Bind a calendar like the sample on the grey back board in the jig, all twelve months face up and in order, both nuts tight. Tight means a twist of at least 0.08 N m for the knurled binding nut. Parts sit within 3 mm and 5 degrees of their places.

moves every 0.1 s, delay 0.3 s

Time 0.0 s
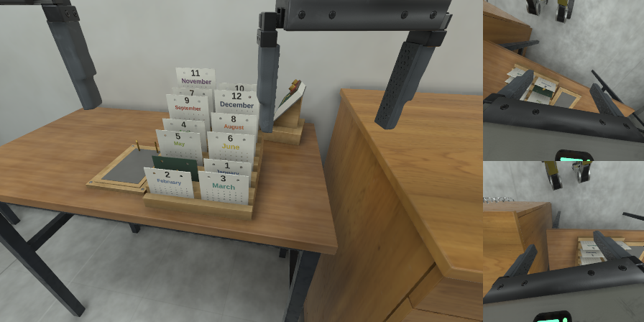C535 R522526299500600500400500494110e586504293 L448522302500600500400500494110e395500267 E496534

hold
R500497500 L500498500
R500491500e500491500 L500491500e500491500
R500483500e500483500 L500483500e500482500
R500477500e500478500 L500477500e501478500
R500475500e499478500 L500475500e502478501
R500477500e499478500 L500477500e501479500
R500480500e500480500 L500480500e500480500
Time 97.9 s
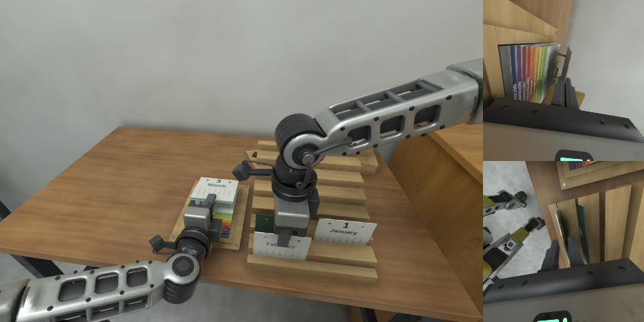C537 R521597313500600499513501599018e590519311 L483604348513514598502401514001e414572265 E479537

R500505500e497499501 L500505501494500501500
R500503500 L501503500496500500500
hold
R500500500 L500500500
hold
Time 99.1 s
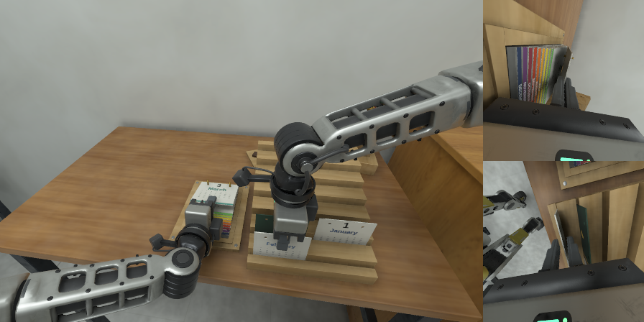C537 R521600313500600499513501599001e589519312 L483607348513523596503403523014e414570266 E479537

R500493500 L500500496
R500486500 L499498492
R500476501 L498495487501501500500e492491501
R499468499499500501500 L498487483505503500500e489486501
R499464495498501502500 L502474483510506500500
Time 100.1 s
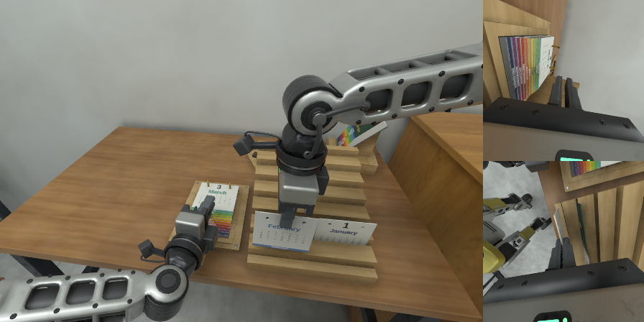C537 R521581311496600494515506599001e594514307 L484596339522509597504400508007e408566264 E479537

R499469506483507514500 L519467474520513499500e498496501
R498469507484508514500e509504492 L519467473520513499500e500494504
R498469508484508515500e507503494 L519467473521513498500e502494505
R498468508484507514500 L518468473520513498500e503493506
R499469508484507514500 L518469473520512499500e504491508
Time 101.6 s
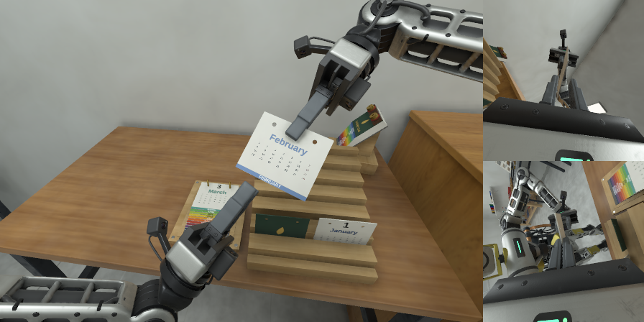C537 R519543319438559449516573566001e606521299 L505556308562441551484426434022e406560266 E479537

L514497502498490492500
L512494504498492494500
L509493506499496497500e514503506
L506494506
L504495505500500499478
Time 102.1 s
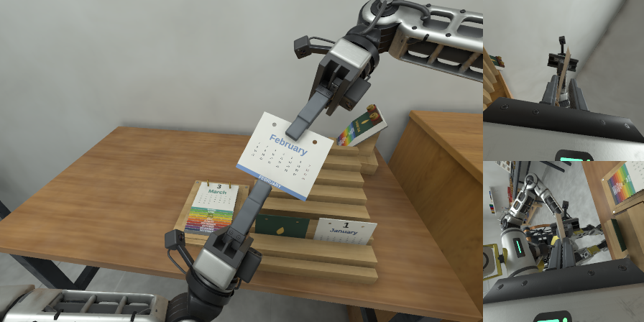C537 R519543319438559449516573566001e606521299 L511555308548436560485426434022e414568267 E479537

hold
hold
hold
R500500500500500500517
hold
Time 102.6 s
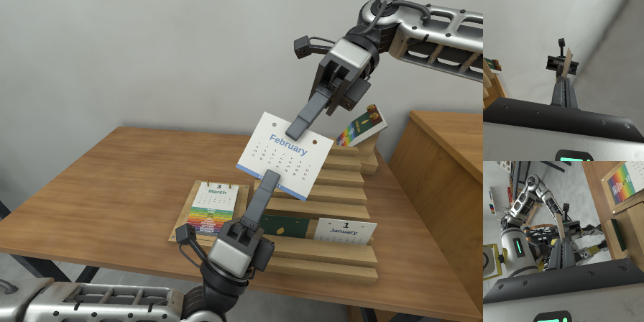C537 R519543319438559449516573566001e606521299 L513552311546435561484427434001e419569269 E479537

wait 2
R501499501 L500501500
R504497503 L498504500499500500500
R509494505501500499500 L495509502497499501500
R517499506504498496500 L488517510492496501500
R523508505508496493500 L482526519486494501500
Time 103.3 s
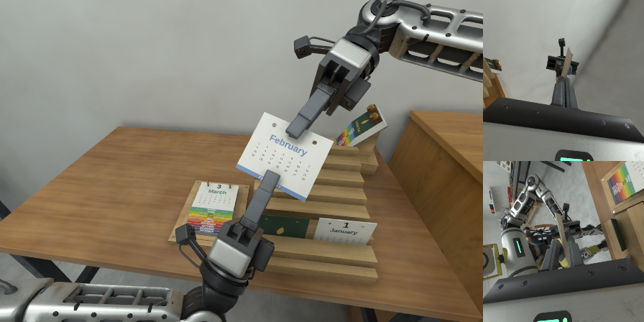C537 R519543319438559449516573566018e606521299 L513552311546435561484427434001e419569269 E479537

R526522500513494489500 L477534529481492502500e489505490
R527535494516493485500 L476536534479491502500e491502493
R528541492518492484500 L475537536478490502500e493501495
R528542492519491483500 L474537537477489502500e494500496
R528542492519491483500 L475538536477490502500e496499498
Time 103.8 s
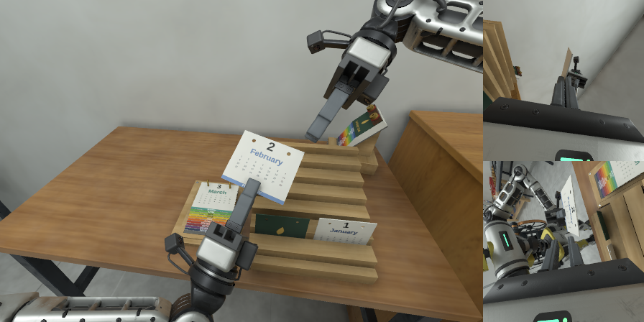C537 R529547321447571454519563575018e608522296 L505564319541450576491415449001e414572265 E479537

R528542491519492483500 L475538534478490502500e498497500
R527540492518492484500 L475537533478490502500e500496503
R525538495517492485500 L476536531479491501500e502495505
R520534502513494488500 L482532524484493501500
R513528508509496492500 L488526515489495501500
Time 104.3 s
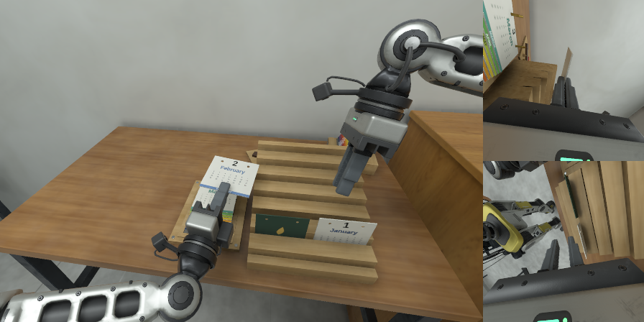C537 R545570316480596479520525595018e615528288 L492585338525488596501401488001e412572263 E479537

R507520509505498495500 L494518507494497501500
R503512508 L498510502
R501505505 L500504500499500500500
hold
hold
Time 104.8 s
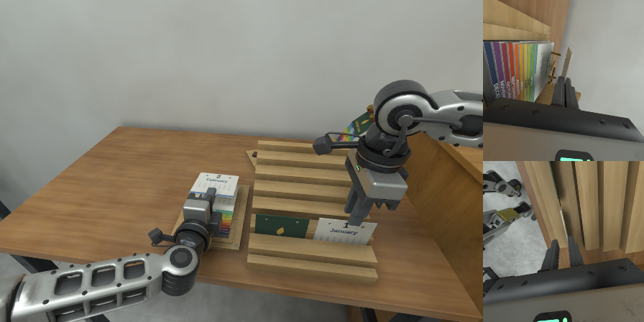C537 R554587318500600499513501599018e618532284 L483600350514514598502401514001e414571265 E479537

hold
R500501500 L500501500
R500503500 L500502500
R500505499 L500503499
R500506499 L499503499
R500505500 L499503500
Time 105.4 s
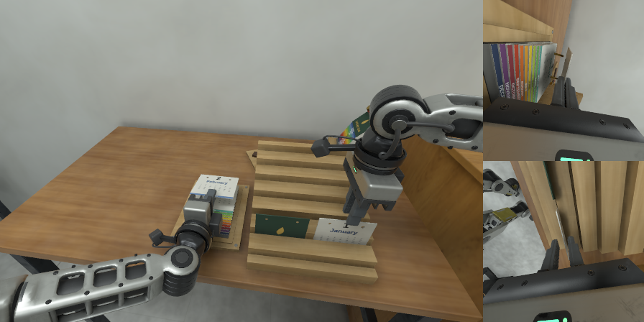C537 R554588319500600499513501599018e617532285 L483602350514515598502401515001e414571265 E479537

R500505500 L500503500
R500505500 L501503500
R500506500 L500503500
R500506500 L500503500
R500505500 L500503500
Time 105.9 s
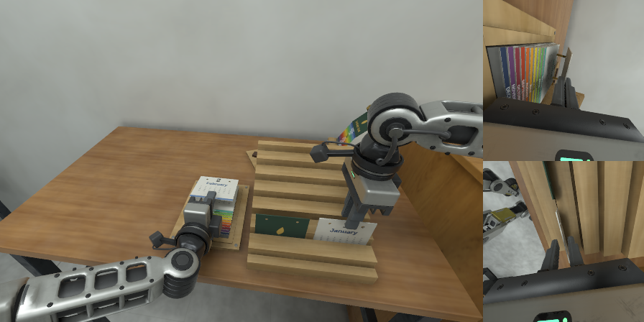C537 R554591319500600499513501599018e617532285 L483603350514515598502401515001e414572265 E479537

R500505500 L500503500
R500506500 L500504500497500500500
R500506500 L501504500494500501500
R500505500 L501505501493500501500e500489507
R500503500 L500503500e500490506
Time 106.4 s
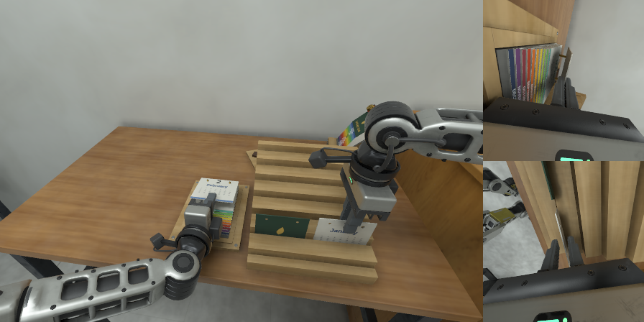C537 R554594319500600499513501599018e617533285 L483605350514515598502401515001e415573264 E479537

L500501500498500500500e500496502
hold
hold
R500500500500500500482 L500499500500500500514
L500499500500500500508
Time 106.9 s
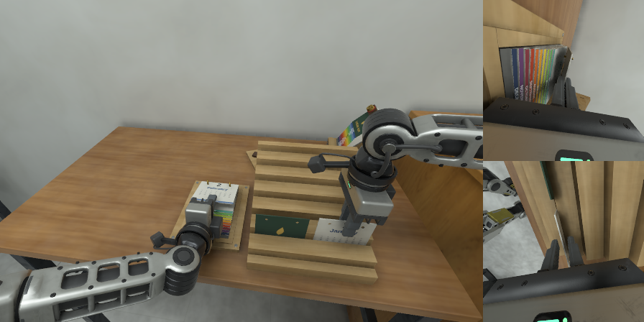C537 R554597319500600499513501599018e617533285 L483607350513523596503403523001e415570266 E479537

hold
hold
R500499501
R500495500 L499500498
R500489500 L499500494
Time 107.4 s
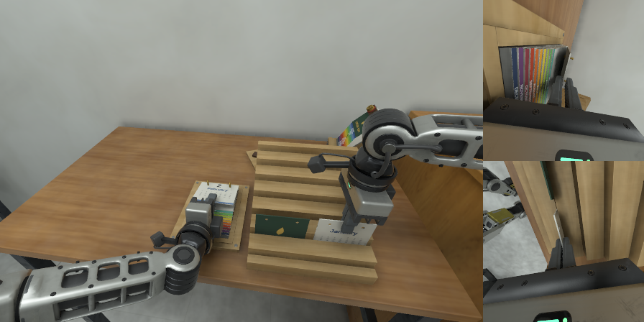C537 R554597319500600499513501599001e617533285 L483607350513523596503403523007e415570266 E479537

R500480500 L499497488501500500500
R499472500 L499491484503501500500
R496466496498501502500 L501479483508505500500e486489498
R492464491495502504500 L504467484513509500500e484482500
R484467493491504508500 L510462481517511499500e487489497
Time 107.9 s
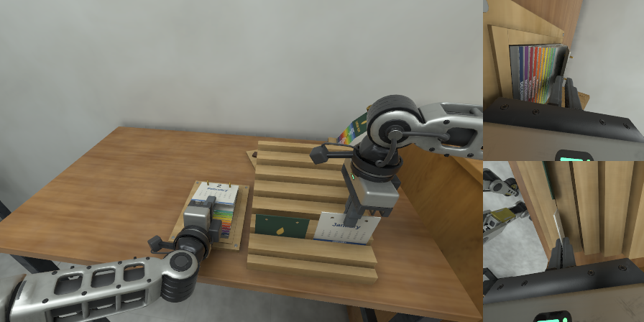C537 R554590319500600499513501599001e617533285 L483606346514522597503402522007e413570265 E479537

R476470497487505511500 L515463477520512499515e490497494
R472471500485507513500 L518465475521512499500
R471472501484508514500e491487512 L520466474520513499500
R471472502483507515500e490487512 L521466473520513499500
R471471502483507515500 L519466473521513499500
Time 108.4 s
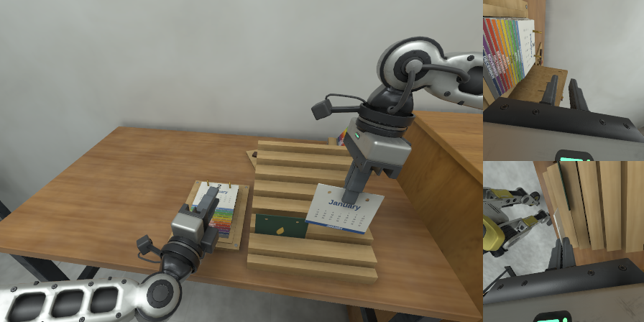C537 R546571316486598484518518597001e616529288 L487587335532494595504400492022e406565264 E479537

R471471502484507515500 L519467472521513499500
R472471502484508515500 L519468471520513499500e502493506
R473472503484508514500 L519469471520512499500e504491508
R474473503485507514500 L517470473519512499500e505491508
R479479502488505511500 L513477480515510499500e505492507
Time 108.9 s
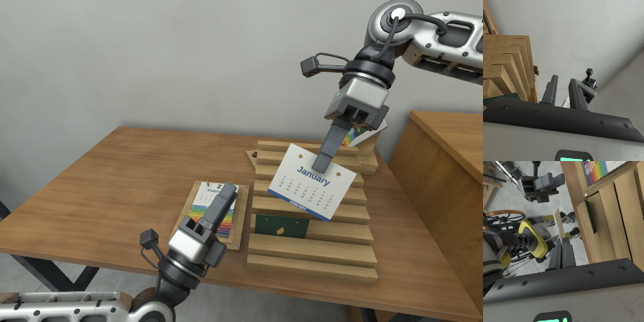C537 R530555317456580460521553582001e610523294 L498569320552459575495411455022e405564263 E479537

R487486502492503507500 L508485487510506499500e504495505
R494493501496502503500 L504492493505503499500e502497503
R498498501499501501500
R500500500
hold
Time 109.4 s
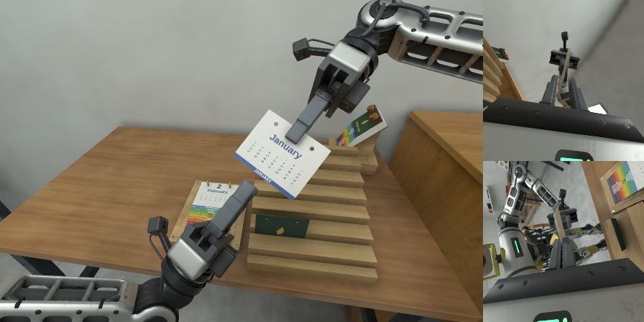C537 R519544318438560449516573566001e606522299 L505556308562441551484426434022e406559266 E479537

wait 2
L503498503
L507494506
L509491508
L510490508
L509492507
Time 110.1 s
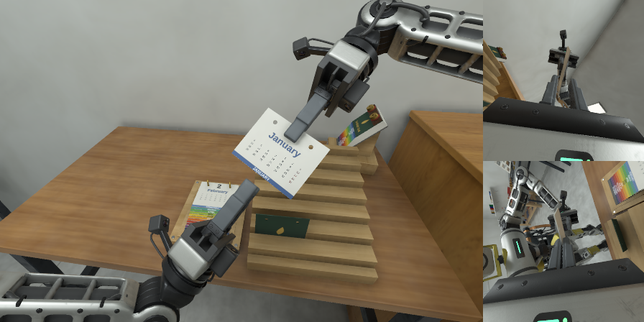C537 R519544318438559449516573566001e606522299 L506555309562440551484427434022e407559267 E479537

L506495505500500501478
L503497502
hold
hold
R500500500500500500517
